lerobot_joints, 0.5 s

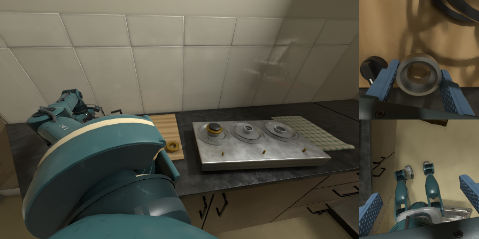R joints 140 21 -97 70 -48 115 -124, 403 -107 479, 0 0 -100, 0 -100 0, 110. L joints 103 124 -98 36 83 -86 -122, -105 798 55, 0 0 -100, -58 -82 0, 56. Torso joints 408. Base. Head 60 34. Camera 73 77 494, 41 72 -56, 87 -50 0
{"right_j1.pos": 140.1, "right_j2.pos": 20.9, "right_j3.pos": -97.2, "right_j4.pos": 70.5, "right_j5.pos": -47.6, "right_j6.pos": 114.8, "right_j7.pos": -123.7, "right_grip.pos": 100, "left_j1.pos": 102.9, "left_j2.pos": 123.8, "left_j3.pos": -97.5, "left_j4.pos": 36.1, "left_j5.pos": 83.3, "left_j6.pos": -86.1, "left_j7.pos": -122.1, "left_grip.pos": 51, "t1.pos": 407.9, "forward.pos": 0.0, "left.pos": 0.0, "turn_left.pos": 0.0, "pan.pos": 60.2, "tilt.pos": 34.3}

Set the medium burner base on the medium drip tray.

{"right_j1.pos": 140.0, "right_j2.pos": 21.1, "right_j3.pos": -97.2, "right_j4.pos": 71.0, "right_j5.pos": -47.6, "right_j6.pos": 114.5, "right_j7.pos": -123.5, "right_grip.pos": 100, "left_j1.pos": 92.0, "left_j2.pos": 124.5, "left_j3.pos": -88.8, "left_j4.pos": 38.7, "left_j5.pos": 87.2, "left_j6.pos": -90.8, "left_j7.pos": -121.0, "left_grip.pos": 47, "t1.pos": 410.0, "forward.pos": 0.0, "left.pos": 0.0, "turn_left.pos": 0.0, "pan.pos": 60.2, "tilt.pos": 34.3}
